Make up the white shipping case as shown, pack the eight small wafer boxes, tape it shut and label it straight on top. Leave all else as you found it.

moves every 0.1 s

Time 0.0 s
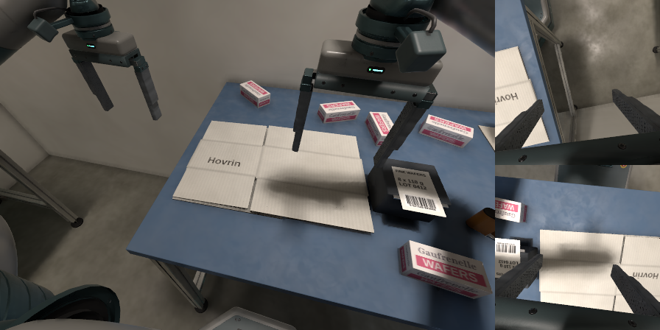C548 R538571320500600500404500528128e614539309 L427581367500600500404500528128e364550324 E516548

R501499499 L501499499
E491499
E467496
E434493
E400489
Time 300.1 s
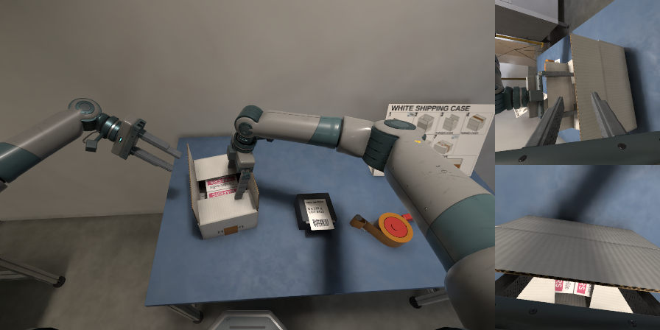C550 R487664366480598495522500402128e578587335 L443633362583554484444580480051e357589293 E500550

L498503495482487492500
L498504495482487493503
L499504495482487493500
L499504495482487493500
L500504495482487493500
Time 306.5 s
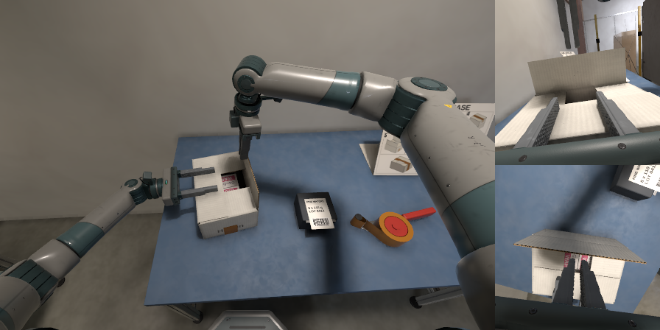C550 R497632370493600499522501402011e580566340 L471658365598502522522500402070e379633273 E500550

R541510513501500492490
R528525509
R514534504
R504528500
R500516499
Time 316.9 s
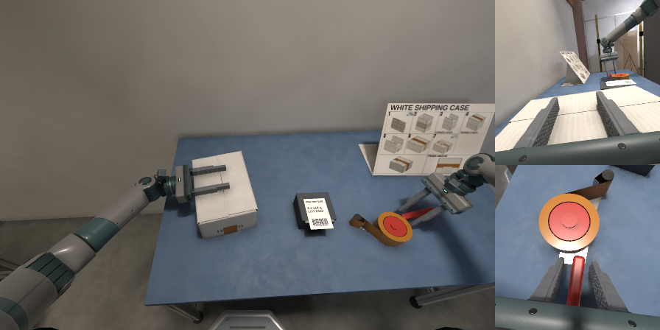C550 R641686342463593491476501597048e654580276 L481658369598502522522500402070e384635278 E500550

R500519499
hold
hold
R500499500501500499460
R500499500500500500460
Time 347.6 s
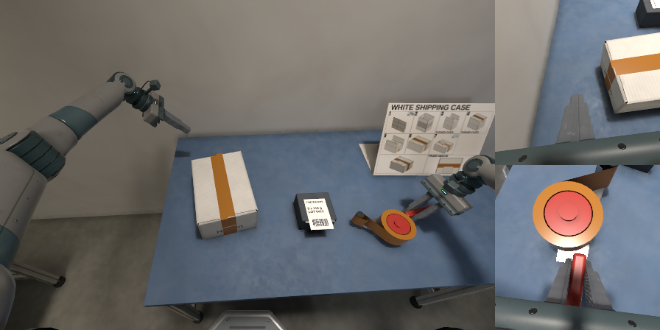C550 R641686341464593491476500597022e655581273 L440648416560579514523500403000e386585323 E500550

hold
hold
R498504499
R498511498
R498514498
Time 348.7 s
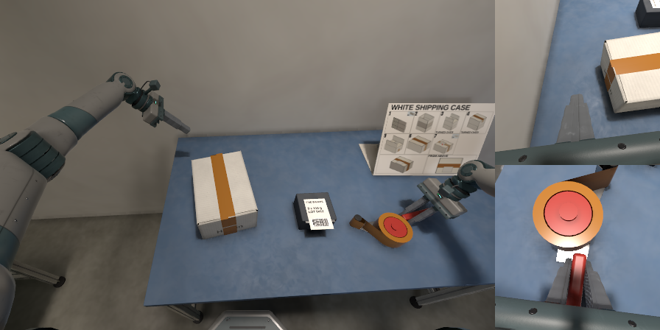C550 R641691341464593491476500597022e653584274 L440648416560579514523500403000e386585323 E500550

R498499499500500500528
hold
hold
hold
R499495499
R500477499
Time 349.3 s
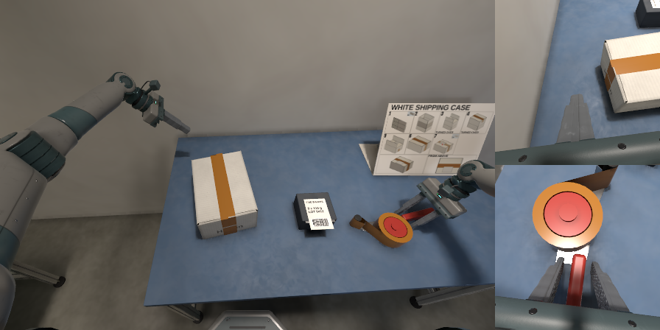C550 R641690341464593491476500597050e653584274 L440648416560579514523500403000e386585323 E500550

R499457500
R497450499
R494454497
R493461496
R493466496
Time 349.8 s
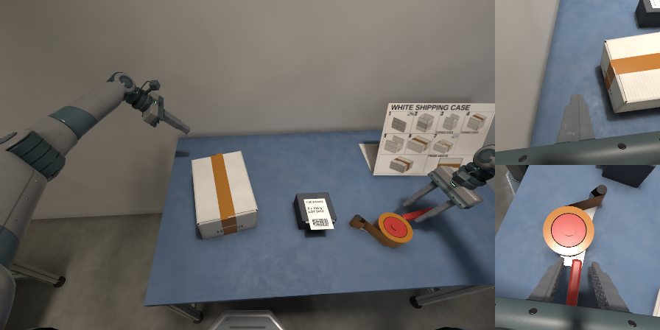C550 R639673341464593491476500597050e658576269 L440648416560579514523500403000e386585323 E500550

R495476497
R496487498
hold
hold
hold
hold
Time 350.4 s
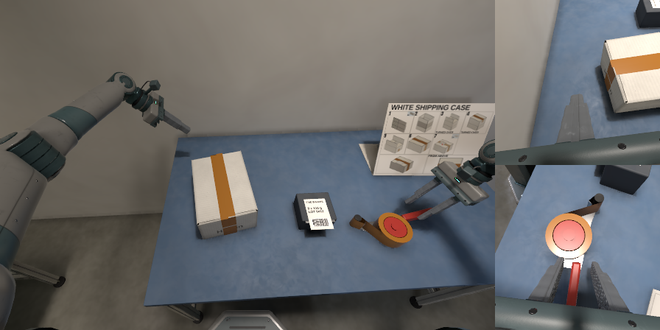C550 R638668340464593491476500597050e659573267 L440648416560579514523500403000e386585323 E500550

R483497504506495501500
R466495508513490503503
R450494510518486504500
R444494508519486504494e504495490
R439494505519486506500
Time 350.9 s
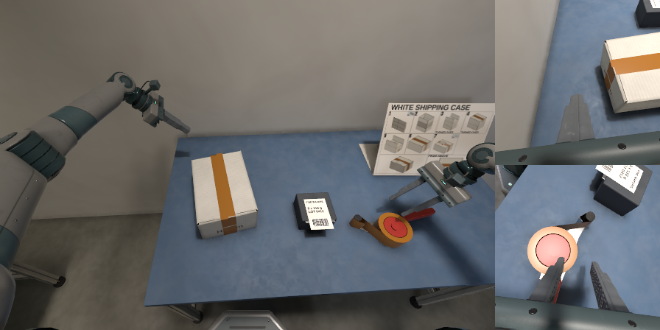C550 R623667344461592503463481591047e660572264 L440647416560579514523500403000e386585323 E500550

R435494501519486507497
R433493496519486508500
R432492492519487509500
R431488490519488510500
R431485489519490512500
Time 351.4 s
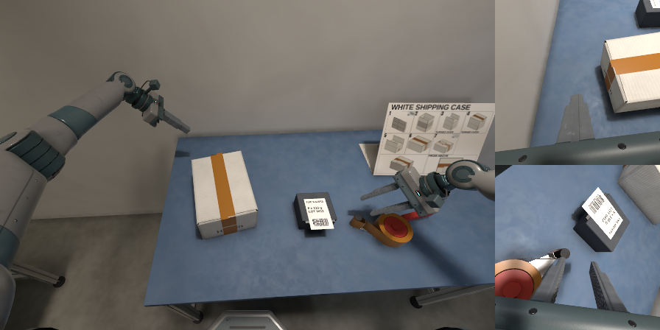C550 R595664342449584519450454573046e661571259 L440647416560579514523500403000e386585323 E500550

R432481488520491512503
R433479487520492512496
R437475489520494512500
R442473492520497513500
R451474493521500512500
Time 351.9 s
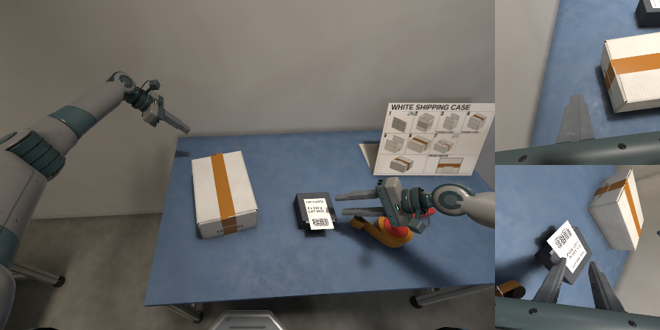C550 R572656339435569533454430554042e662572255 L440647416560579514523500403000e386585323 E500550

R460478492520503511497
R474486492515505508500
R485493492509505505500
R492498493505505503500
R494500493503505502500e498514488
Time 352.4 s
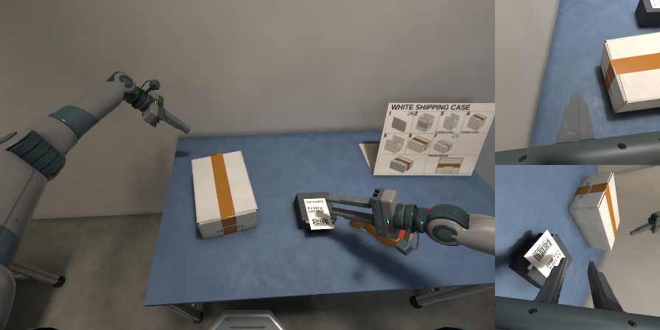C550 R561651336431553550465416541039e662574252 L440647416560579514523500403000e386585323 E500550

R496501494503505501500
R497501494503505501500
R498502494503505501500e497522481
R499502494503506501503e496523479
R499503493504507500500
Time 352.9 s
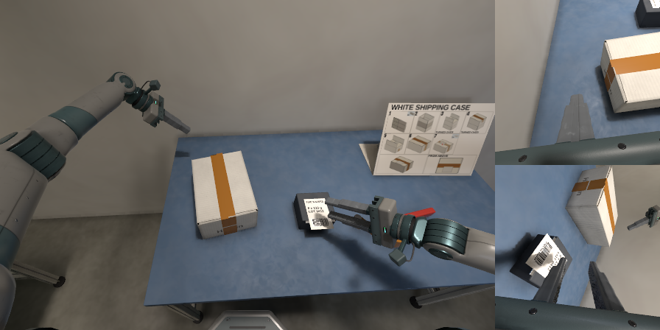C550 R560652334434550556468414540042e661582244 L440648416560579514523500403000e386585323 E500550

R499504491505508500496e491530468
R500506489505509501500
R501507489505509501500e487533463
R500507488505510501500
R499509486506513501500
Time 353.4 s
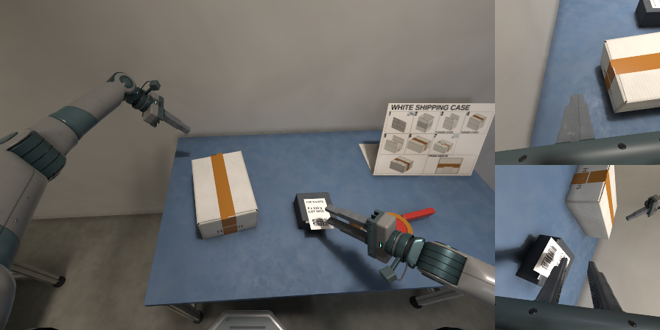C550 R560655330441545567475411538038e657595229 L440647416560579514523500403000e386585323 E500550

R498511482508516502496e456560427
R497514478510519502500e440564416
R498514476511521502500
R498515477511521502500
R499516480510521502500e403549420
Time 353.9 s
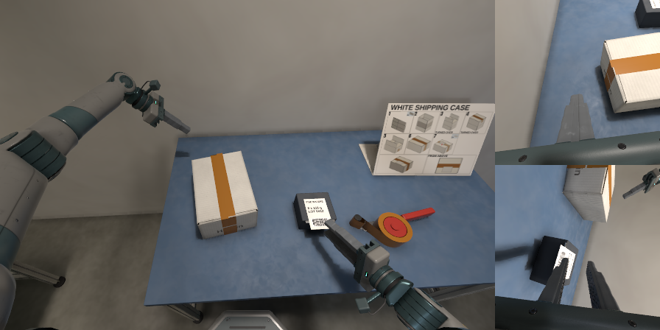C550 R559661322461533586487405530034e633619196 L440647417560579514523500403000e386585324 E500550

R499517483510521502497e397541431
R500518488510520502500
R500518491510519502500
R501519493509519502500
R502519495509518502500
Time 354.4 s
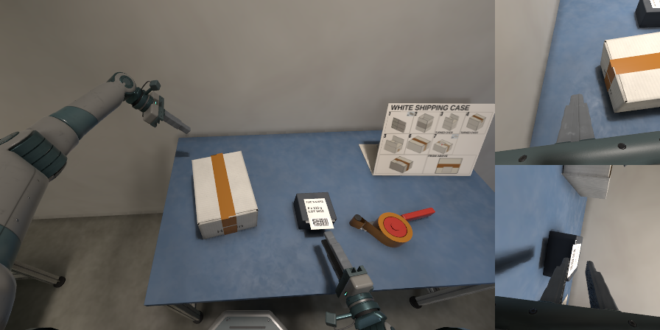C550 R560669318486519597497402519031e588634172 L440648417560579514523500403000e387585324 E500550

R502515496507515502500
R501509497504509501503
hold
hold
R502500499500500500496
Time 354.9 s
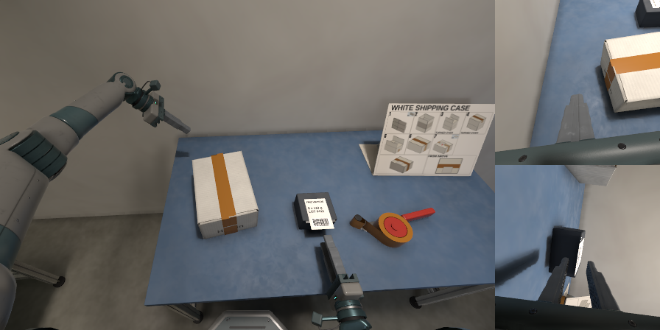C550 R560672317496514599499401514033e562637169 L440648417560579514523500403000e387585324 E500550

hold
hold
hold
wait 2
R501500499
R502500499
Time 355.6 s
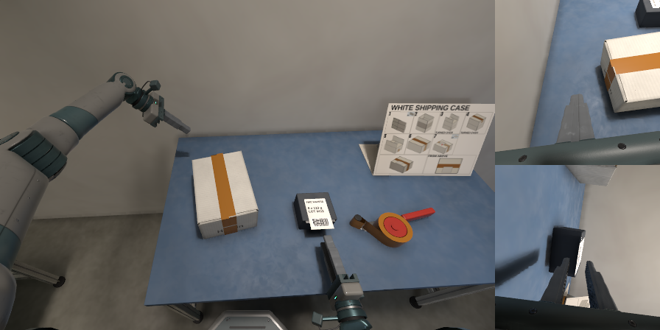C550 R560672317495514599499401514030e563637169 L440648417560579514523500403000e387585324 E500550

hold
hold
R501500500
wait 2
R500501512502500500494
R500503524503500500490
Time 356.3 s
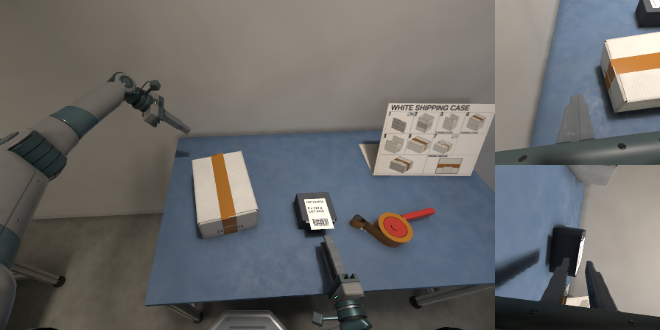C550 R561673318495514599499401514026e563637170 L440648417560579514523500403000e387585324 E500550

R500503532
R500501531502501500500
R500500523
R500499515501500501500
R500499507
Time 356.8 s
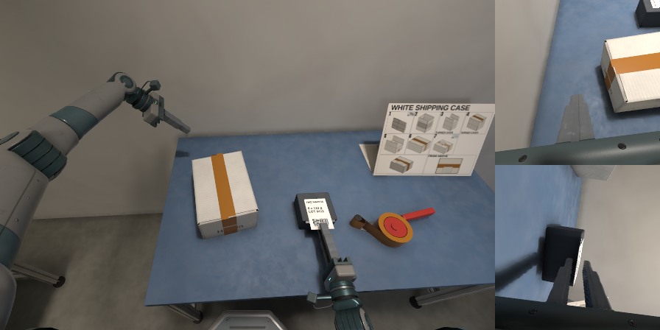C550 R560673329496511599499401511020e563644180 L440648417560579514523500403000e387585323 E500550

R501500503500500500503
R501500500500500500500
R501500500500500500495
hold
hold
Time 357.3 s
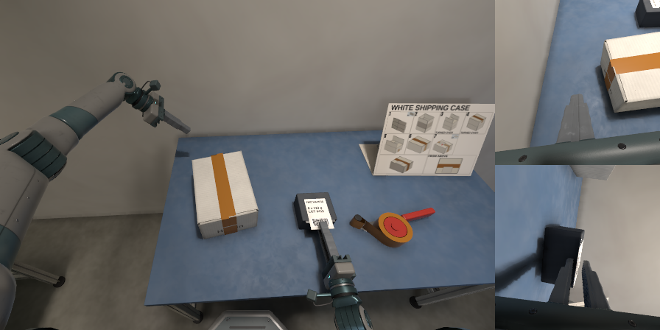C550 R560673330496511599500401511018e564645181 L440648417560579514523500403000e387585324 E500550

hold
hold
R501499499500500500482
hold
hold
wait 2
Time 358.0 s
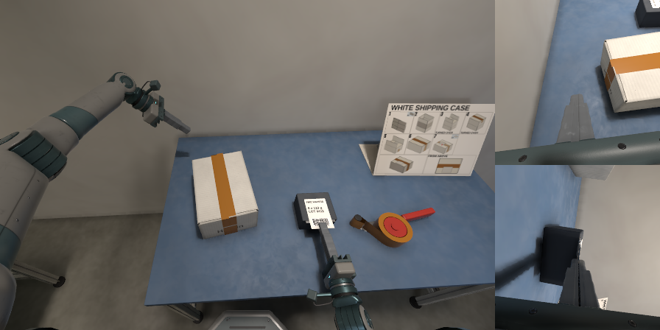C550 R560673330496510599500401510000e564645181 L440648417560579514523500403000e387585324 E500550

hold
R501498498
R501494498
R501490497
R501486496
R501484494
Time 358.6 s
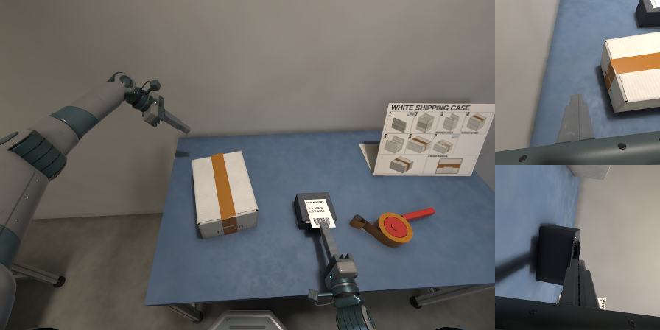C550 R560670330496511599500401511000e565644180 L440648417560579514523500403000e387585323 E500550

R501483495
R501486496
R501492498
hold
hold
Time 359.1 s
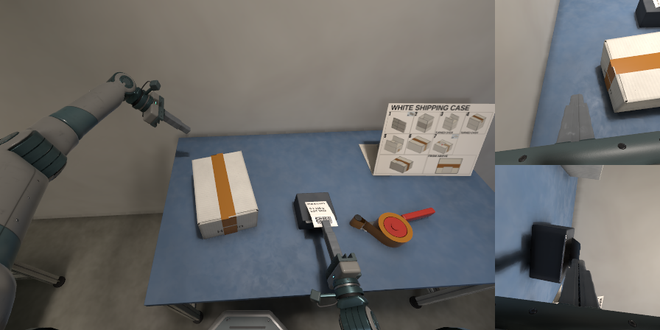C550 R560666329496511599500401511000e568643178 L440648417560579514523500403000e387585324 E500550

R496487502 L507498494502507503514
R491476505500499500500 L513498490503514505507
R485469509500498500500 L519498487505519507500
R482470512500497500500 L520499486505520508500
R479473516501497500500 L520498486505520509505
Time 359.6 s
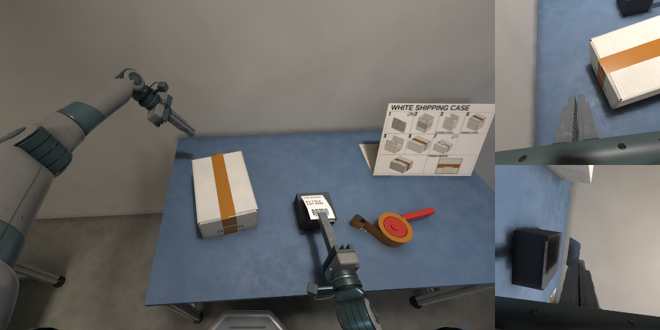C550 R556658331494511599499401511000e573644181 L445648414557582507505505400004e390584326 E500550

R476476517501497500500e515512525 L519498486505520509506
R473480519501497500500 L519498485505520509500
R471484520500497500500 L520498485505520508500
R470486521500497500500 L520498486505520508500e512491509
R469487521500497500500 L519499486505520508505
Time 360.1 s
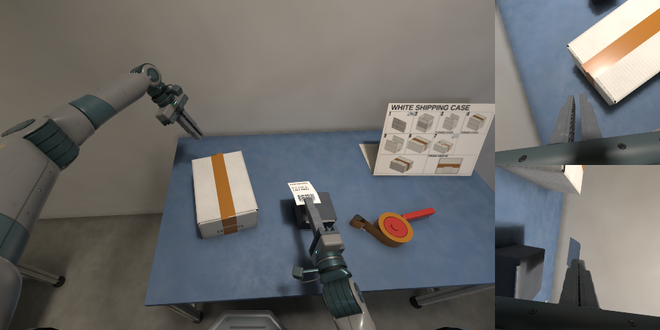C550 R544649341490510599499401510000e575649191 L453647407546589498473512405015e394581328 E500550

R469489521 L519499487505520508500
R469491521500497500500 L519498487505520508500
R468493520 L519499487505520508500
R467493519500497500500 L520498488505520509505
R466494517 L520498488505520509500
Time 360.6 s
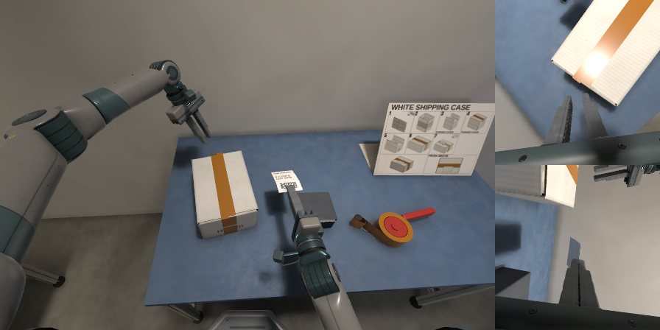C550 R530646349487510599498401510000e570654203 L461647403533594493445513417020e399578332 E500550

R465495515500497500500 L519498488505520509500
R464497512500497500500e480505522 L519499488505520508500
R464497510500497500500 L519498488505520508505
R463498509500497500500 L519497488505520508500
R462499508e475503516 L519497488506520508500
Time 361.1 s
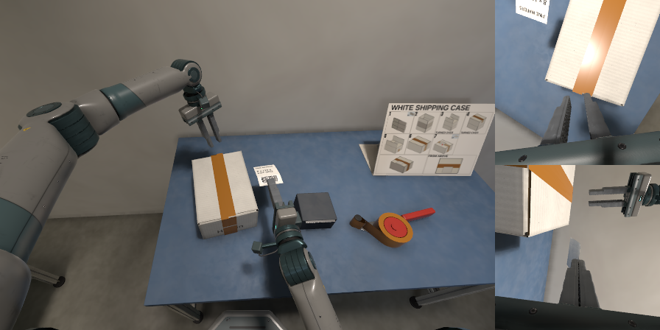C550 R515645354483510598498401510000e560657211 L469647398520598493423511438025e405576334 E500550

R461499507500497500500 L520498488505520508500
R460500505500497501500 L519498489505520509505
R461501504 L520498489505520508500
R462501504500497501500 L519497490505520508500
R462501503500497500500 L519498489505520508500
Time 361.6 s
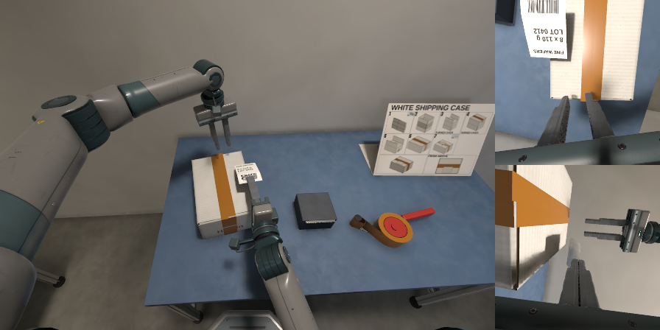C550 R499646357480510597498401510000e548657215 L477647394507600496407505463030e411574337 E500550

R464502502e475499509 L517498490505519508500e518491506
R474502501 L512499493504513506500
R486501500500499500500 L507498496502507503505
hold
hold
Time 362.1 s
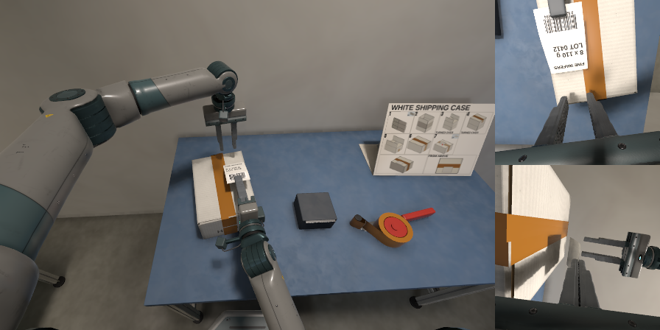C550 R491646358478510597498401510000e541657217 L481646392500600500403500477035e415571339 E500550

L501499499500500500497
hold
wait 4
L502499499
hold
hold
